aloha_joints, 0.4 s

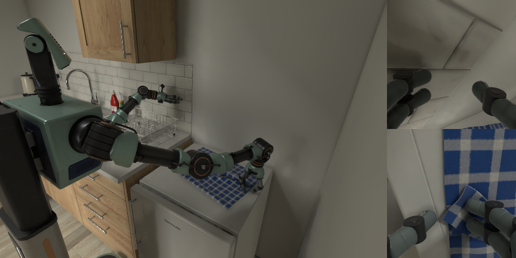R joints 54 35 35 27 -96 -108, 584 -551 20, 2 12 -99, 17 98 12, 31, tips 0 -24 146, 12 24 147, -12 24 147. L joints 53 -5 68 42 -58 78, 805 49 302, 73 -63 -25, -49 -75 45, 43, tips 0 31 145, 12 -29 147, -12 -30 147. Torso joints 693. Camera -232 -759 683, 76 50 -41, 56 -83 2
[0.927, -0.083, 1.185, 0.733, -1.020, 1.369, 0.34, 0.000, 0.031, 0.145, 0.012, -0.029, 0.147, -0.012, -0.030, 0.147, 0.937, 0.610, 0.618, 0.466, -1.673, -1.877, 0.25, 0.000, -0.024, 0.146, 0.012, 0.024, 0.147, -0.012, 0.024, 0.147, 0.693]

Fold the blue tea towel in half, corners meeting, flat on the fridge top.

[0.928, -0.084, 1.182, 0.732, -1.019, 1.369, 0.34, 0.000, 0.032, 0.145, 0.012, -0.029, 0.147, -0.012, -0.030, 0.147, 0.942, 0.607, 0.605, 0.462, -1.665, -1.880, 0.17, 0.000, -0.019, 0.146, 0.012, 0.019, 0.147, -0.012, 0.019, 0.147, 0.693]
